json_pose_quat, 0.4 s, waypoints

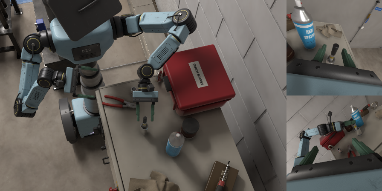R 346 -8 191, 34 94 -7, 84 -34 -43, 110. L 549 178 140, 87 -24 -42, -26 -97 1, 50. Camera 1107 -39 1576, -42 15 -90, 27 96 3
{"right": {"position": [0.346, -0.008, 0.191], "rotation": [0.506, -0.677, -0.276, -0.457], "gripper": 0.110}, "left": {"position": [0.549, 0.178, 0.140], "rotation": [0.073, 0.837, -0.109, 0.532], "gripper": 0.050}}

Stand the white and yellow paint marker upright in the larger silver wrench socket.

{"right": {"position": [0.345, -0.008, 0.192]}, "left": {"position": [0.497, 0.191, 0.155], "rotation": [0.076, 0.835, -0.107, 0.534], "gripper": 0.066}}
